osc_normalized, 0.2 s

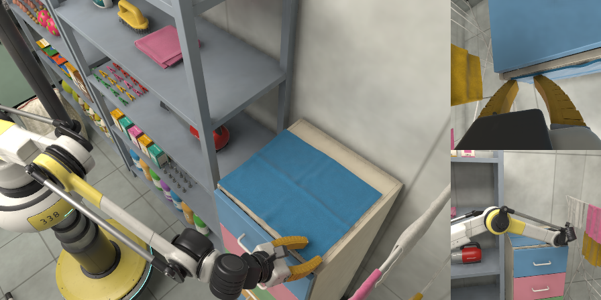R 832 444 1035, 22 84 -50, -97 25 0, 37. Camera 1016 84 1927, -51 37 -78, 67 74 -8

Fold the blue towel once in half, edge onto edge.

[-0.001, 0.000, 0.030, 0.000, 0.000, 0.000, 0.34]
